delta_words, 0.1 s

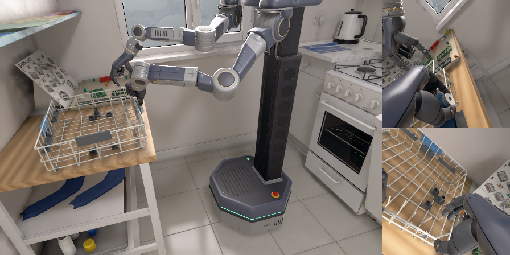R -344 355 1092, 0 100 0, -93 0 -36, 47, tips 15 16 125, 24 77 126, 7 77 126, -10 40 66, -22 39 59. L -259 414 978, -19 96 20, 35 26 -90, 11, tips 15 -28 124, 15 -65 125, 7 -43 67, -10 -40 59, -21 -40 54. Base. Camera 1328, -3 50 87, 100 6 0

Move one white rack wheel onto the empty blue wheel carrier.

R right 0 close 1t500500500i500501500m499500500r500500500l500500500 L right 4 away 1 close 11t501488497i502511497m500500498r500499498l500499498 B500500500
